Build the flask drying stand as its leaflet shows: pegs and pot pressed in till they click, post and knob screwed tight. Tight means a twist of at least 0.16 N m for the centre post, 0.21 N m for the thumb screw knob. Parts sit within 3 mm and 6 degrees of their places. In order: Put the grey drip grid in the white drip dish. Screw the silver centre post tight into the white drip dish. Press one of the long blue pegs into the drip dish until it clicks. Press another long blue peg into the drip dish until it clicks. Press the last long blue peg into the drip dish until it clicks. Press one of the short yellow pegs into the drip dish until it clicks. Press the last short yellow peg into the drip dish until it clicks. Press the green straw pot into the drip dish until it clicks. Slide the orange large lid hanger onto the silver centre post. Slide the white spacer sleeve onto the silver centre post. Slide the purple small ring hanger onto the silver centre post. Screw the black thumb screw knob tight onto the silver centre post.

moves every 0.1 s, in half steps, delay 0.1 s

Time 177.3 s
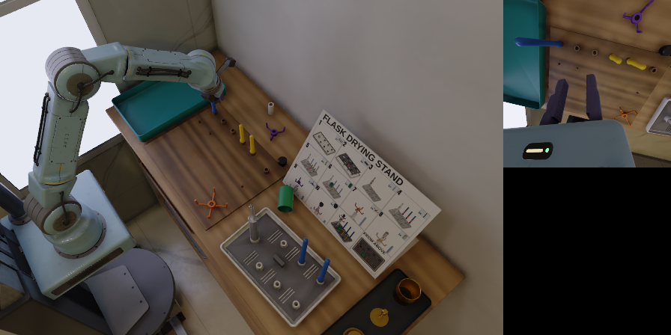C558 R462734468517593532588500453030e392651411

R459506587503490500500
R466506574501490501500
R477502549500494500500
R486502530
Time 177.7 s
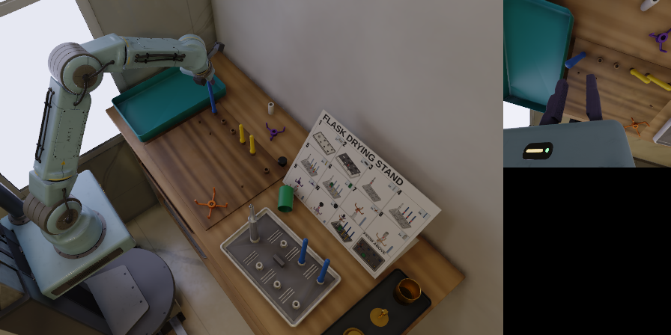C558 R454735486514593534592500460030e389655420

R494500513501498499500
hold
hold
hold
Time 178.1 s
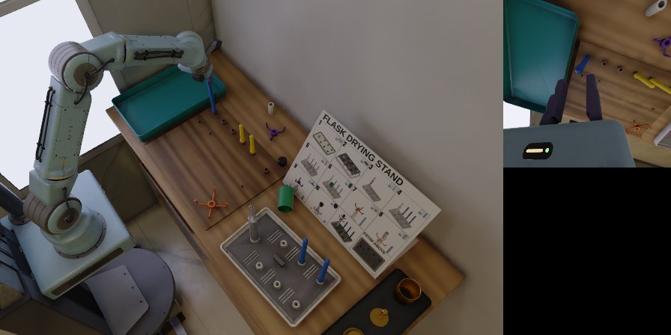C558 R453735489515593534592500461030e388656422

hold
R500510503
R502520507
R504534514
R504542517
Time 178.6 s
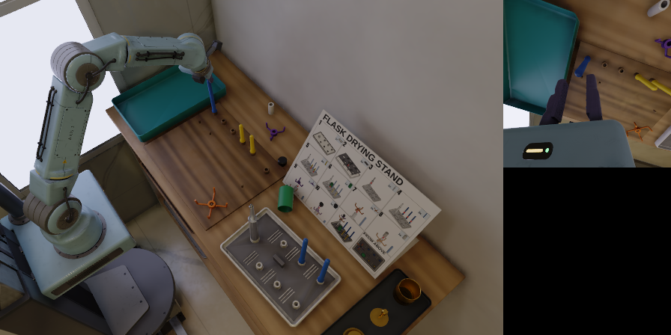C558 R453738490515593534592500461030e389657423

R501540517
R499532513
R499522510
R499514507
